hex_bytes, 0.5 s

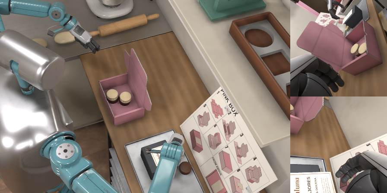R 180 1312 623, 0 100 1, 41 -1 91, 66, tips 15 6 124, 21 88 125, 4 87 126. L -179 1292 1119, 28 95 11, -80 17 57, 36, tips 15 -21 124, 21 -72 125, 4 -72 125. Base. Camera 2353, 5 83 56, 100 -6 0

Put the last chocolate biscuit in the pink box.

50B8A1AE08028109A34E38008008008008008008008008008008008008008008009EF800800800800800800800800800800800800
